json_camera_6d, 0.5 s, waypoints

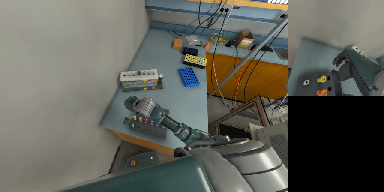R -83 85 664, -3 47 88, -70 -64 31, 16, tips 14 31 124, 24 62 125, 6 63 125, -10 40 66, -21 39 59. Base. Head -13 58. Camera 737, 0 -53 -85
{"arm": {"position": [-0.083, 0.085, 0.664], "rotation": [-0.713, 0.607, -0.352, -0.701, -0.640, 0.315], "gripper": 0.016, "thumb": [0.014, 0.031, 0.124], "index": [0.024, 0.062, 0.125], "middle": [0.006, 0.063, 0.125], "ring": [-0.010, 0.040, 0.066], "little": [-0.021, 0.039, 0.059]}, "base": [0.000, 0.000, 0.000], "head": [-0.221, 1.012]}

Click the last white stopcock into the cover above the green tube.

{"arm": {"position": [-0.074, 0.170, 0.643], "rotation": [-0.758, 0.565, -0.326, -0.652, -0.676, 0.344], "gripper": 0.016, "thumb": [0.014, 0.031, 0.124], "index": [0.024, 0.062, 0.125], "middle": [0.006, 0.062, 0.126], "ring": [-0.010, 0.040, 0.066], "little": [-0.022, 0.039, 0.059]}, "base": [0.000, 0.000, 0.000], "head": [-0.222, 1.012]}
